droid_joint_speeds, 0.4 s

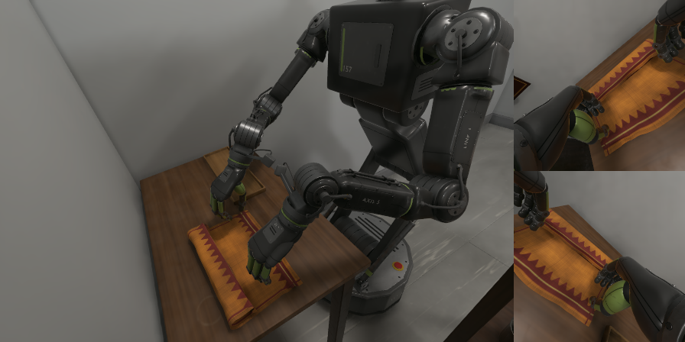R joints 47 7 -56 82 17 -77 46, 555 25 62, -1 3 -100, 99 17 0, 26, tips 15 26 124, 21 67 125, 4 68 125, -12 68 122, -28 70 109. L joints 25 19 -15 98 18 -80 15, 548 215 64, 0 -3 -100, -100 5 0, 24, tips 15 -27 124, 21 -66 125, 4 -67 125, -12 -68 122, -28 -71 109. Torso joints 452. Base. Camera 652 504 549, -29 -75 -60, -88 45 -14

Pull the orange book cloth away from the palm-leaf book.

[-0.13, 0.06, -0.08, 0.13, -0.13, -0.01, 0.05, 0.72, -0.002, -0.007, 0.002, 0.000, 0.008, 0.004, 0.000, 0.003, 0.003, 0.000, 0.000, 0.000, 0.000, 0.000, 0.000, -0.19, 0.05, -0.02, 0.10, -0.05, 0.10, -0.02, 0.72, 0.000, 0.010, 0.002, 0.000, -0.009, 0.000, 0.000, -0.004, 0.001, 0.000, 0.000, 0.000, 0.000, 0.000, 0.000, 0.000, 0.000, 0.000, 0.000]
